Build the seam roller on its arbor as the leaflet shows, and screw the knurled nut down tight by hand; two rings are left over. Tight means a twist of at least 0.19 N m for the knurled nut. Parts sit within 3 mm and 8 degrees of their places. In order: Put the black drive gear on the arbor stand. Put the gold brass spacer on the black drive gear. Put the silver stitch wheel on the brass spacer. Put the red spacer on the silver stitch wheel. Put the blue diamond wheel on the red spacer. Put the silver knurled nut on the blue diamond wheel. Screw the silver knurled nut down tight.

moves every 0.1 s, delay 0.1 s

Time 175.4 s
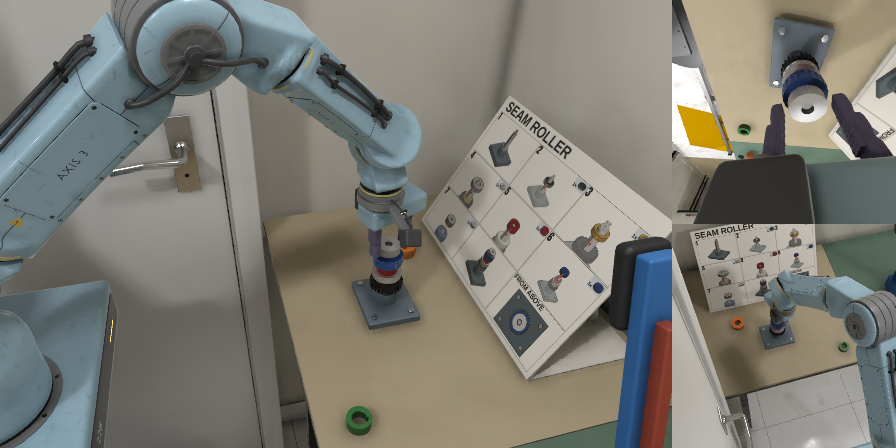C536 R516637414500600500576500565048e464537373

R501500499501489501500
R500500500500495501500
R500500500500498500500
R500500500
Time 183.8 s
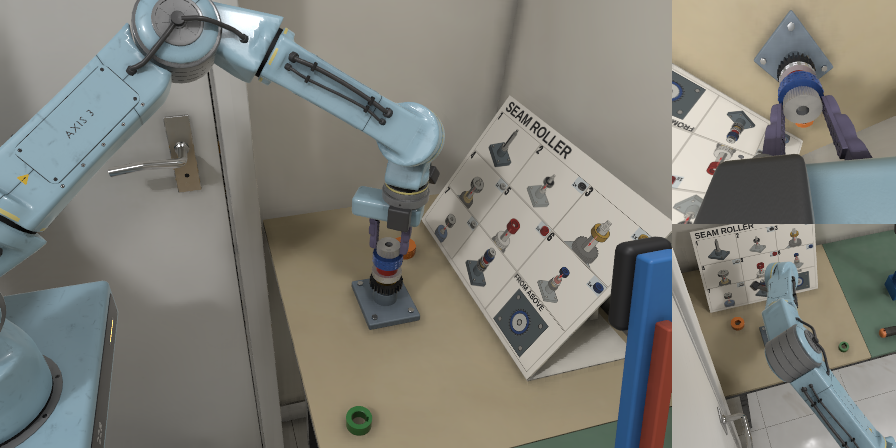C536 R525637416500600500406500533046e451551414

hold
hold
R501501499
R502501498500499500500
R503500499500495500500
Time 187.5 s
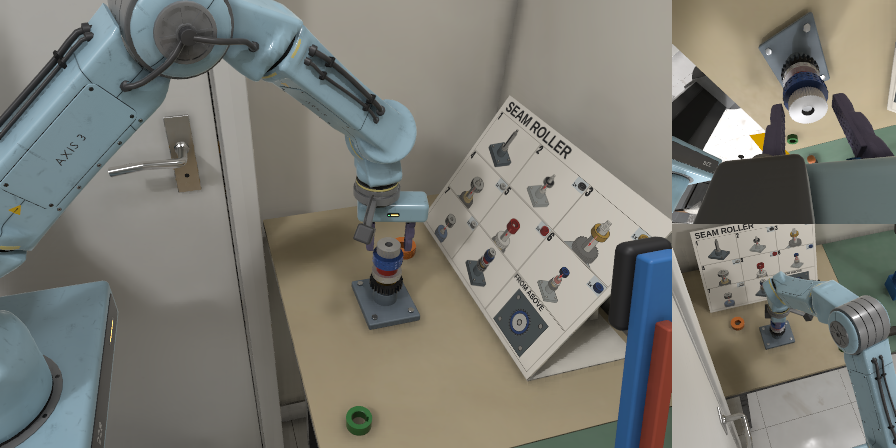C536 R514637417500600500600500510048e460536381

R501501494500469500500
R502501494500469500500
R503502495500469500500
R504501495500473500500
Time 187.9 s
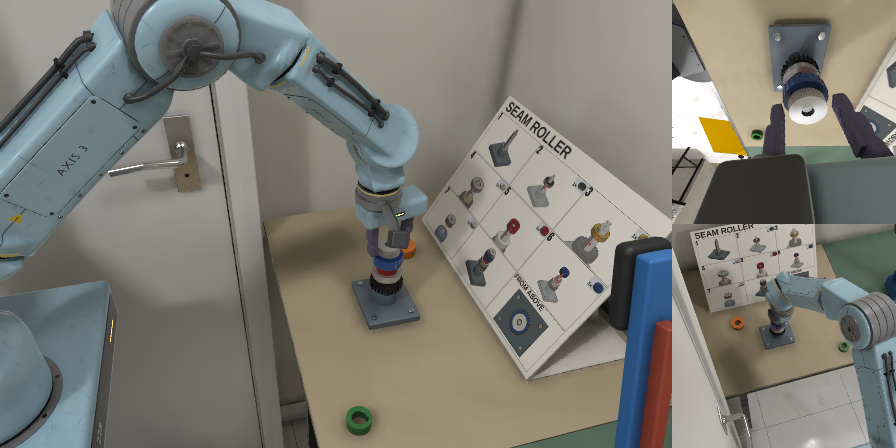C536 R515637415500600500584500554048e463537376

R503500496500478500500
R502499497501484500500
R501499498500488500500
R500500499500494500500
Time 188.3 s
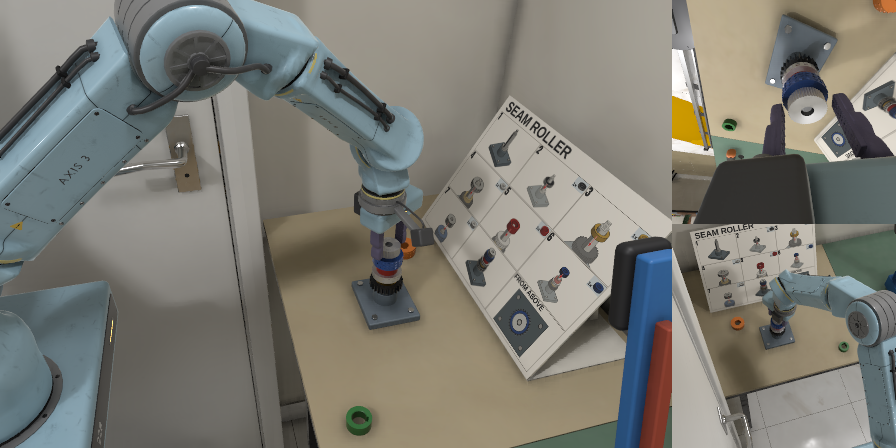C536 R516637413500600500567500575048e465538372

hold
R500500500
hold
R501500500500500500495
R502500501
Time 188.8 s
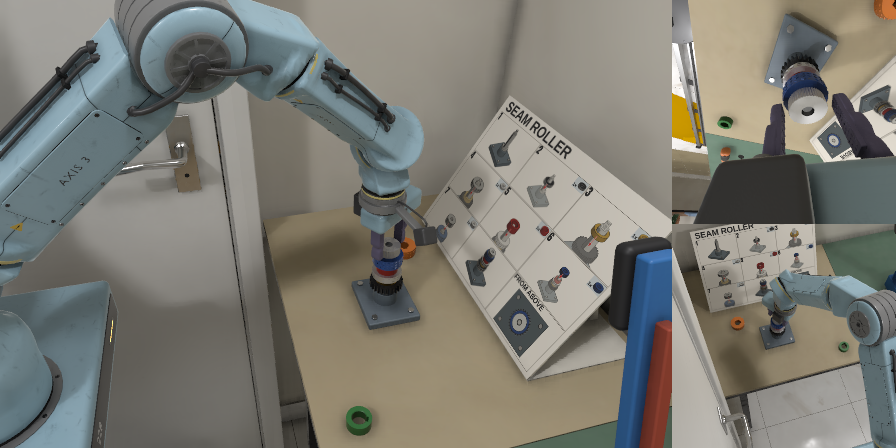C536 R516637413500600500565500576048e465538372

R502501502500500500493
R502501502
R502500502
hold
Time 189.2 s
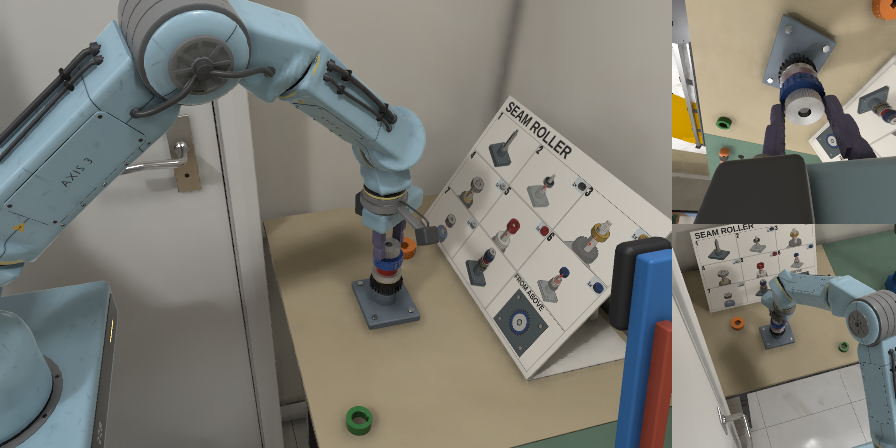C536 R517638414500600500565500576040e465539373

hold
R501499500500500500460
hold
hold
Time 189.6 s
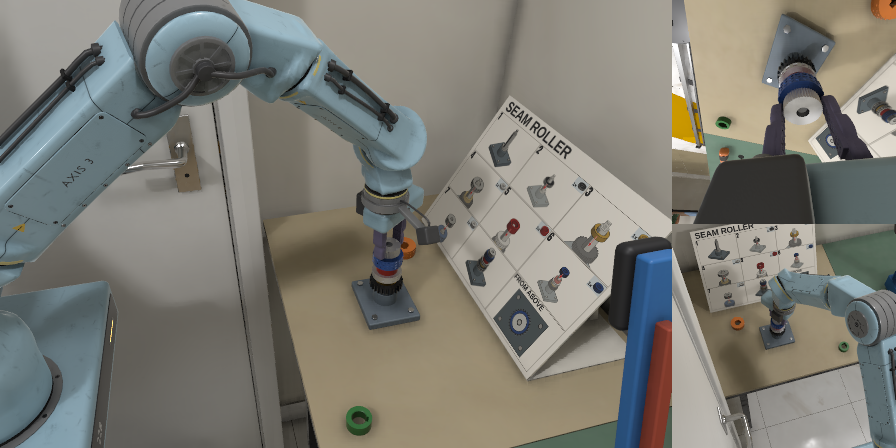C536 R517637414500600500565500576037e465539373

hold
hold
hold
R500499501500505500500
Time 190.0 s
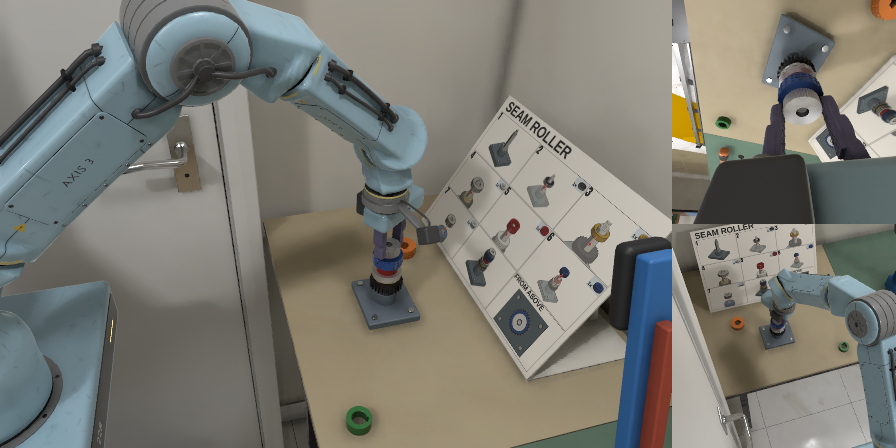C536 R517637414500600500565500576037e465539373

R499499502500511500500
R499499503500515500500
R499498503500518500500
R499499504500519500500
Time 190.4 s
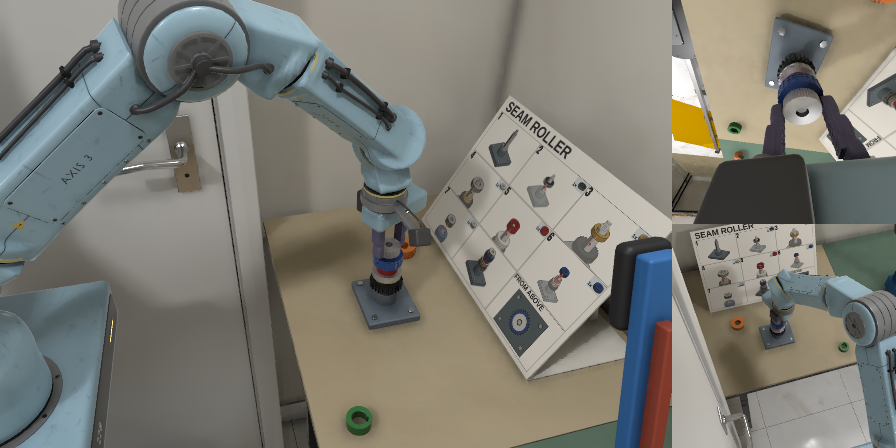C536 R517637415500600500580500561037e464538375

R499499504500520500500
R499499504500520500500
R499499504500520500500
R499499504500520500500
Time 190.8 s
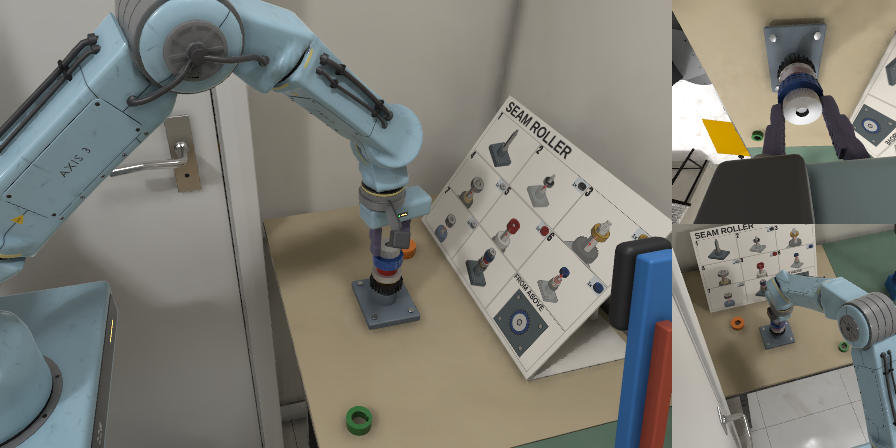C536 R516637416500600500594500535037e463538378

R500499505500520500500
R500499505500519500500
R500499505500520500500
R500499504500519500500
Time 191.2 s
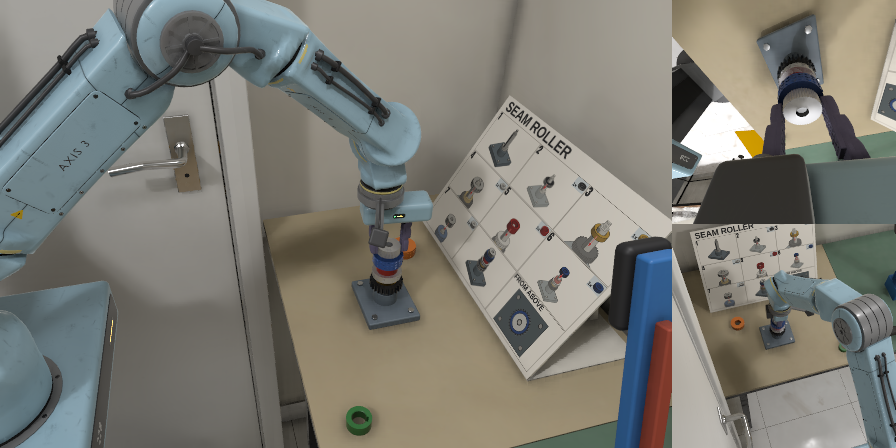C536 R516637417500600500600500505037e461538381

R500499504501519500500
R501499504501520500500
R502499505500520500500
R502499504500520500500
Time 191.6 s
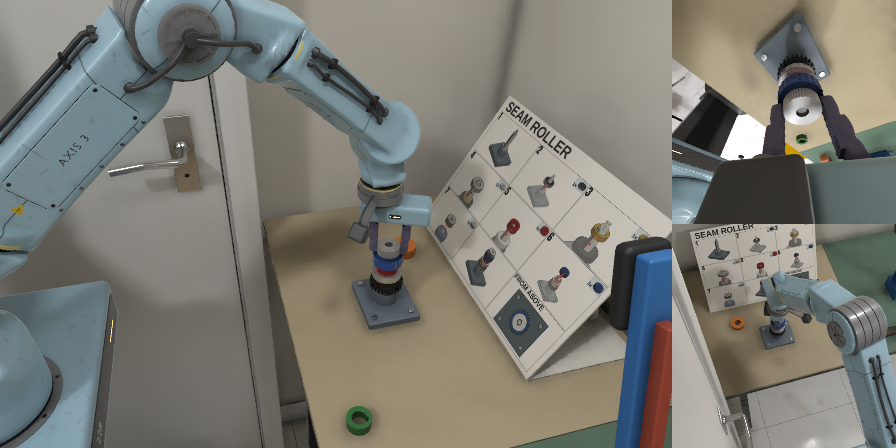C536 R516638418500600500598500479037e460538384

R502499504500519500500
R502499504500520499500
R503498504500519499500
R503498504500519500500
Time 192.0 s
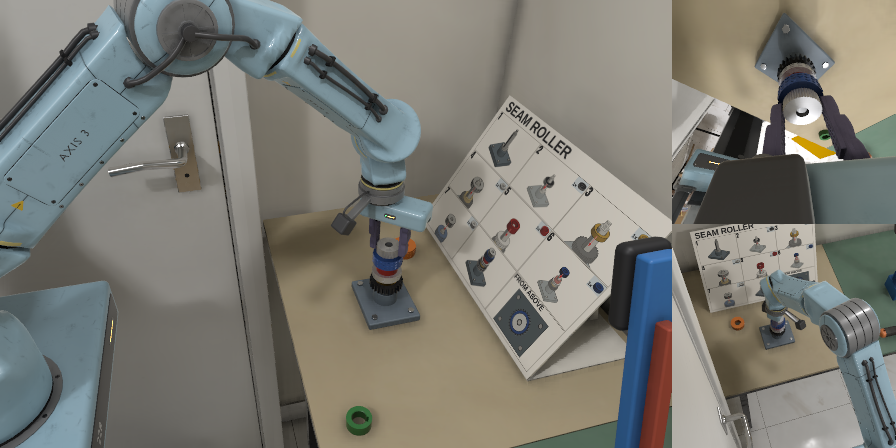C536 R516638420500600500586500449037e459538388

R503498504500520499500
R503498504500520499500
R503498503500519499500
R503498503500519499500
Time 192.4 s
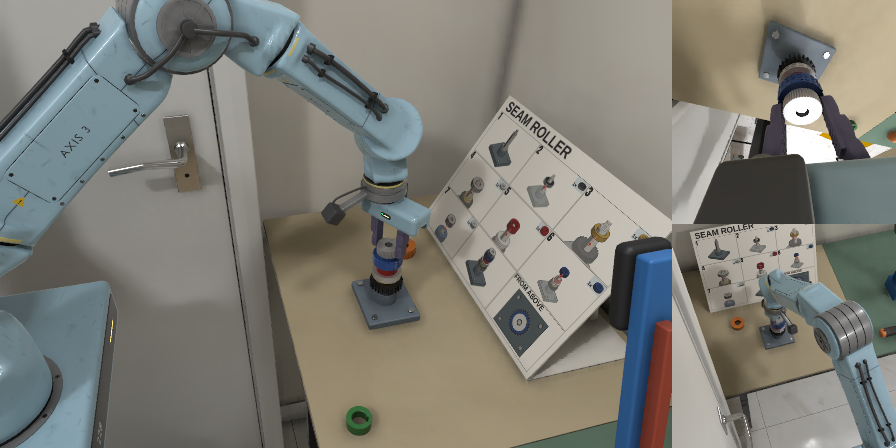C536 R517638421500600500567500426037e458539391

R504498502500520499500
R504498502500520499500
R504498502500519499500
R503498502500519499500
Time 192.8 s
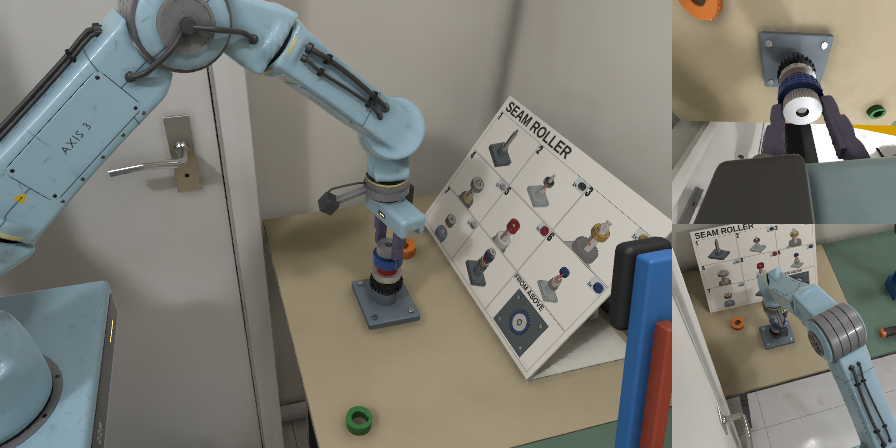C536 R518638422500600500543500410037e457540394

R503498502500520499500
R504497502500520500500
R504497502500519500500
R503497501500519499500
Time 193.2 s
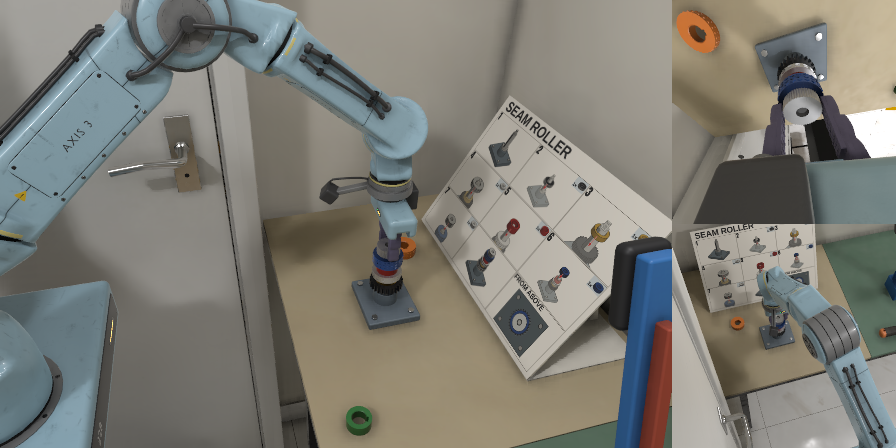C536 R519638422499600500517500402037e457541396

R504497500500520499500
R504497500500520500500
R504497500500520500500
R503497499500519499500e496503510
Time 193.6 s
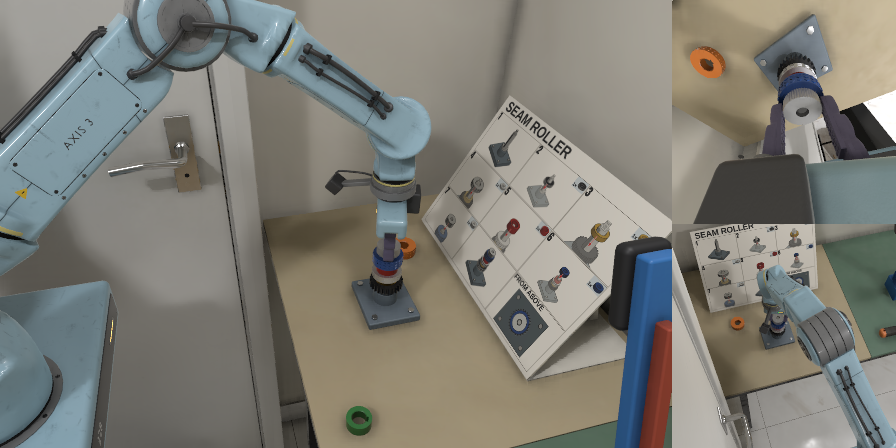C536 R521638422500600500484500401037e456543399

R503498499500519499500
R504498499499519500500
R504498499500520500500
R504498499500519500500
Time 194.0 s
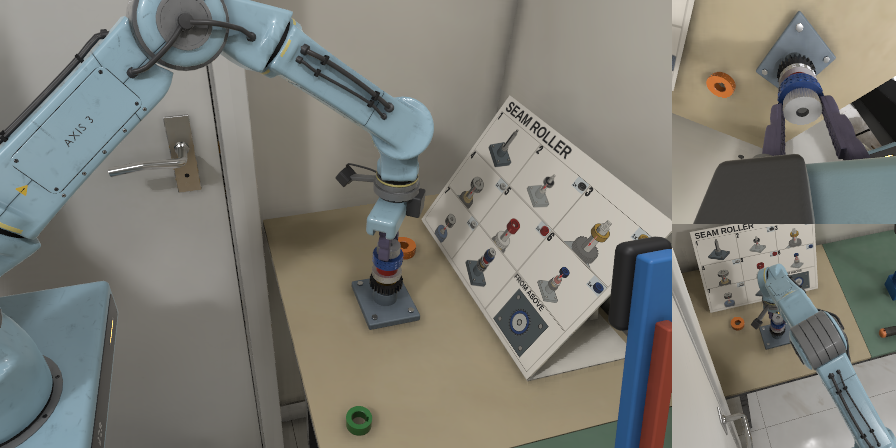C536 R522638422500600500460500408037e455544402

R504498499500519500500
R504498498500519500500
R504498498500519500500
R504498497499519499500
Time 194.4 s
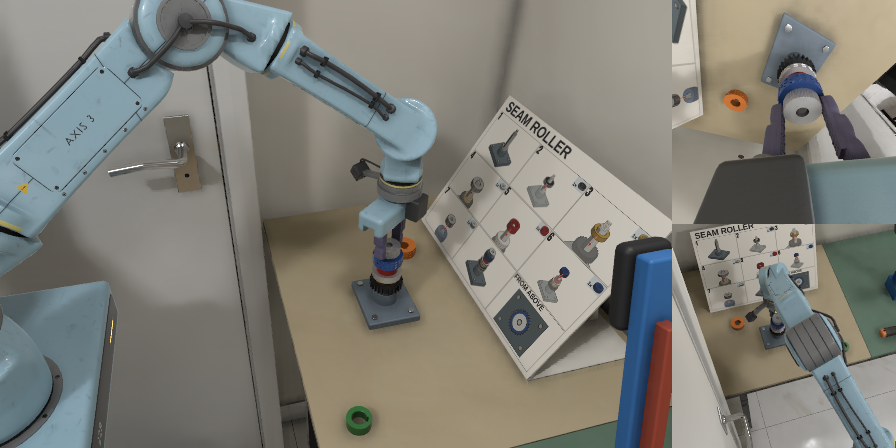C536 R523638421500600500432500427037e455546405

R504498497499520500500
R503497497500520500500
R503497497500519500500
R503497497500519500500
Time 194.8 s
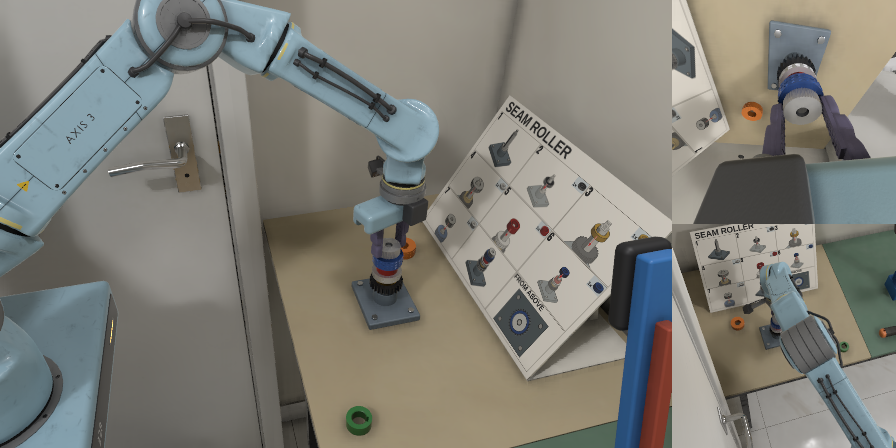C536 R524638420500600500413500450037e454547408

R503498496500519500500
R503498496499519500500
R502498497499519500500
R501498497500520500500
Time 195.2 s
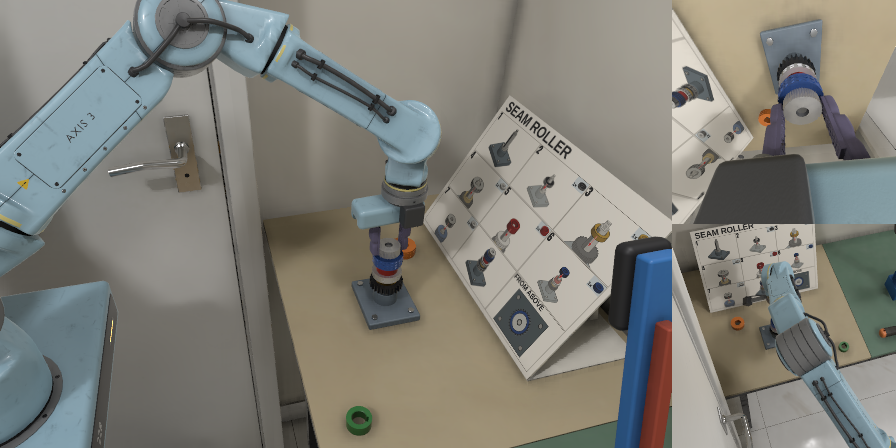C536 R525638419500600500404500474037e453548409

R501497497500520500500
R501497497500519500500
R501498497500519500500
R500498497500520500500
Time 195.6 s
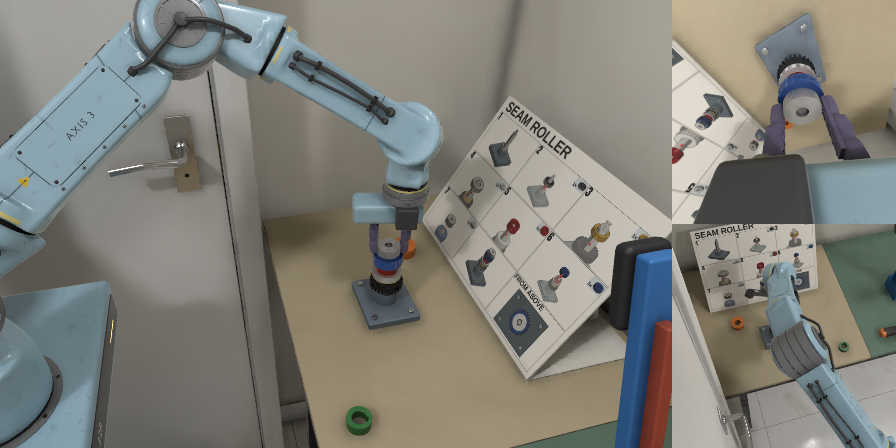C536 R525638417500600500400500506037e452550412

R500498497500519500500
R500498498500516500500
R500498499500512500500
R500498500500507500500
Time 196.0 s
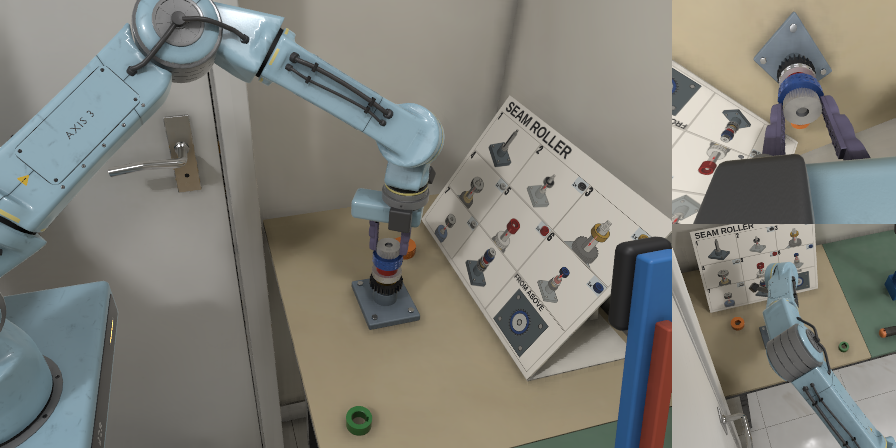C536 R525638416500600500404500528037e452551414

R500498500
hold
hold
R500498501500500500515
R500498501500500500511
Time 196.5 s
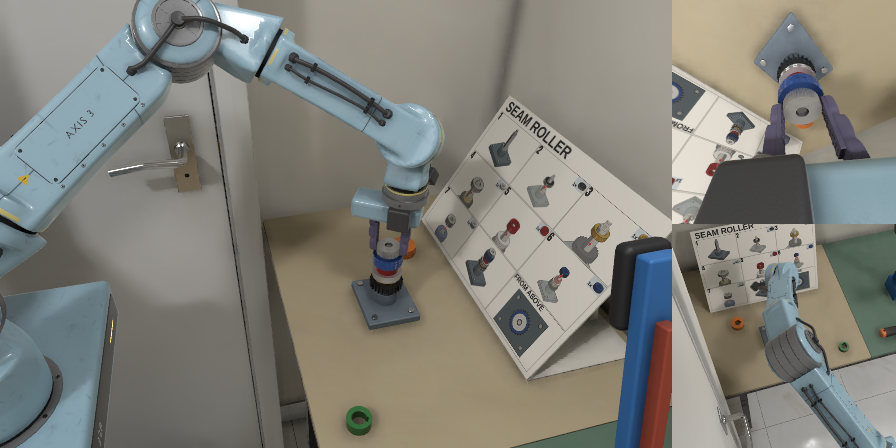C536 R525637416500600500405500532038e451551414

hold
hold
R500500499
R502500499
R503500499500498500500
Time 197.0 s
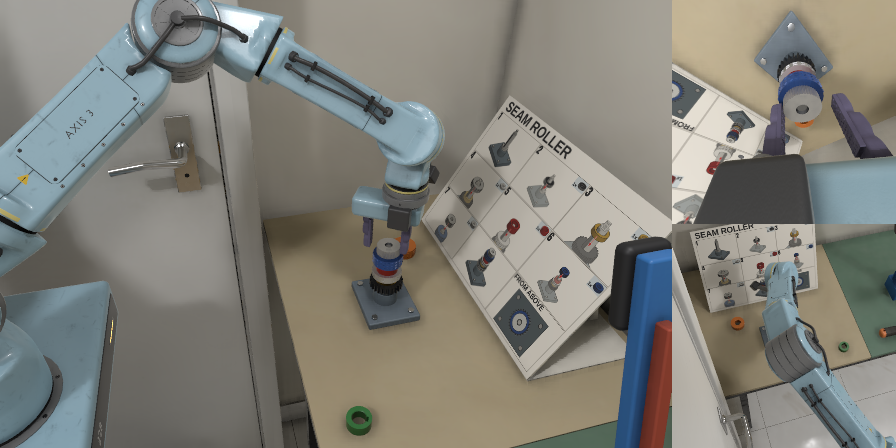C536 R525637416500600500405500532048e451551414

R503500500500493500500
R502500501500488500500
R502500503500483500500
R501500505500478500500
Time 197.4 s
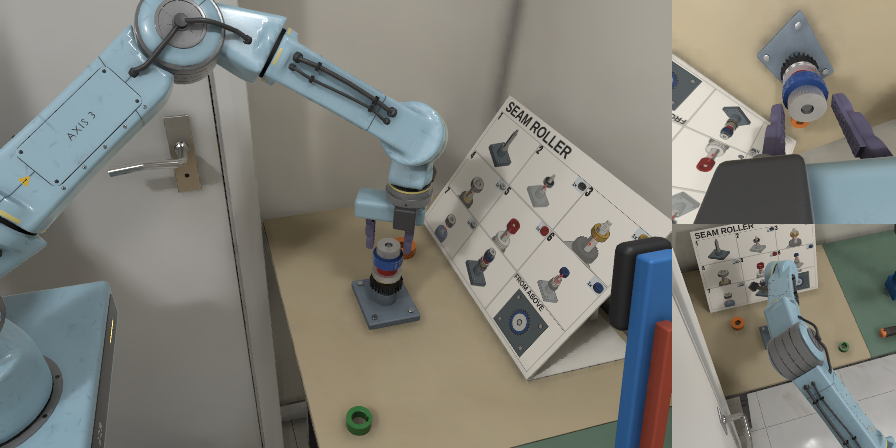C536 R526637417500600500401500516048e453551412

R500500505500472500500
R499500505500470500500
R498500506500469500500
R498501506500469500500
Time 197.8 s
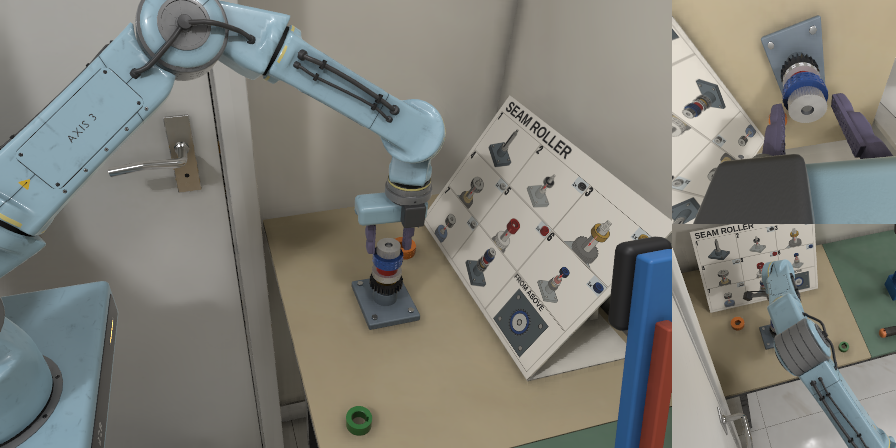C536 R526637419500600500404500472048e454549409

R497501506500468500500
R497500505500469500500
R496500505500469500500
R495500505500469500500
